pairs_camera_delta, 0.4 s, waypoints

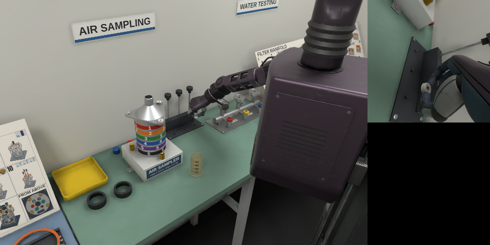R 50 -26 1241, -14 61 78, -97 9 -24, 6, tips 14 25 90, 15 51 92, 6 37 54, -8 34 49, -18 34 44. Base. Camera 1487, 1 -84 -54

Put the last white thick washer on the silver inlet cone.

position x=-18 y=-56 z=-83 rotation rx=+0.3 ry=-14.2 rz=-9.1 grip=-6 thumb thumb_x=+0 thumb_y=+3 thumb_z=-1 index index_x=+1 index_y=-4 index_z=-2 middle middle_x=+0 middle_y=+0 middle_z=+1 ring ring_x=+0 ring_y=+1 ring_z=+0 little little_x=+0 little_y=+0 little_z=+1
